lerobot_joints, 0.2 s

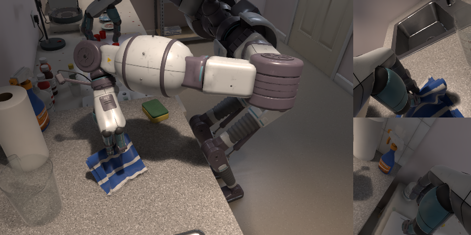R joints 153 24 -82 115 -97 97 -90, 613 87 376, 0 0 -100, 100 0 0, 52, tips 21 22 153, 29 94 155, 6 94 154. L joints 170 65 -128 108 81 -115 132, 650 518 246, -1 1 -100, 20 -98 -1, 0, tips 22 -40 152, 30 -58 153, 6 -56 152. Torso joints 284. Camera 650 1127 832, -22 -75 -63, -96 28 1
{"right_j1.pos": 152.5, "right_j2.pos": 23.8, "right_j3.pos": -82.2, "right_j4.pos": 115.1, "right_j5.pos": -97.2, "right_j6.pos": 97.3, "right_j7.pos": -89.6, "right_grip.pos": 44, "right_thumb_x.pos": 21.2, "right_thumb_y.pos": 21.9, "right_thumb_z.pos": 153.2, "right_index_x.pos": 29.5, "right_index_y.pos": 94.3, "right_index_z.pos": 155.0, "right_middle_x.pos": 5.8, "right_middle_y.pos": 94.2, "right_middle_z.pos": 154.3, "left_j1.pos": 169.9, "left_j2.pos": 64.9, "left_j3.pos": -127.9, "left_j4.pos": 107.6, "left_j5.pos": 80.6, "left_j6.pos": -115.2, "left_j7.pos": 132.2, "left_grip.pos": 0, "left_thumb_x.pos": 22.4, "left_thumb_y.pos": -39.8, "left_thumb_z.pos": 152.5, "left_index_x.pos": 30.1, "left_index_y.pos": -58.3, "left_index_z.pos": 153.5, "left_middle_x.pos": 6.3, "left_middle_y.pos": -56.3, "left_middle_z.pos": 152.0, "t1.pos": 283.8}

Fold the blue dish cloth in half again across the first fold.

{"right_j1.pos": 152.5, "right_j2.pos": 23.9, "right_j3.pos": -82.2, "right_j4.pos": 115.2, "right_j5.pos": -97.1, "right_j6.pos": 97.3, "right_j7.pos": -89.6, "right_grip.pos": 44, "right_thumb_x.pos": 20.9, "right_thumb_y.pos": 21.5, "right_thumb_z.pos": 153.5, "right_index_x.pos": 29.5, "right_index_y.pos": 93.5, "right_index_z.pos": 154.5, "right_middle_x.pos": 5.5, "right_middle_y.pos": 93.8, "right_middle_z.pos": 154.5, "left_j1.pos": 170.2, "left_j2.pos": 64.5, "left_j3.pos": -125.4, "left_j4.pos": 106.8, "left_j5.pos": 84.4, "left_j6.pos": -114.9, "left_j7.pos": 132.6, "left_grip.pos": 0, "left_thumb_x.pos": 25.1, "left_thumb_y.pos": -70.2, "left_thumb_z.pos": 141.2, "left_index_x.pos": 28.0, "left_index_y.pos": -38.7, "left_index_z.pos": 144.1, "left_middle_x.pos": 6.9, "left_middle_y.pos": -49.8, "left_middle_z.pos": 148.1, "t1.pos": 283.8}
